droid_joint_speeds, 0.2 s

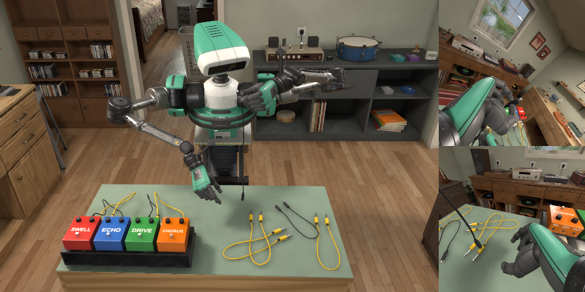R joints 109 44 -115 118 46 -37 111, 497 4 107, 0 57 -82, 100 1 0, 32, tips 15 14 125, 15 79 125, 6 43 75, -10 40 66, -21 39 60. L joints 143 62 -107 107 130 -30 69, 496 73 510, 1 -97 -26, -100 -1 0, 0, tips 18 -36 106, 20 -56 107, 7 -45 62, -10 -43 56, -22 -42 51. Torso joints 263. Base. Camera 1558 78 992, -85 -5 -53, -4 100 -3

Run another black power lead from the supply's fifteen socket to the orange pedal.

[-0.10, -0.22, 0.12, -0.01, -0.21, -0.23, 0.20, 0.71, 0.000, 0.019, 0.000, 0.003, -0.016, 0.000, 0.000, 0.000, 0.000, 0.000, 0.000, 0.000, 0.000, 0.000, 0.000, -0.01, 0.01, 0.00, 0.00, 0.01, 0.00, -0.01, 1.00, 0.000, 0.000, 0.000, 0.000, 0.000, 0.000, 0.000, 0.000, 0.000, 0.000, 0.000, 0.000, 0.000, 0.000, 0.000, 0.000, 0.000, 0.000, 0.00]
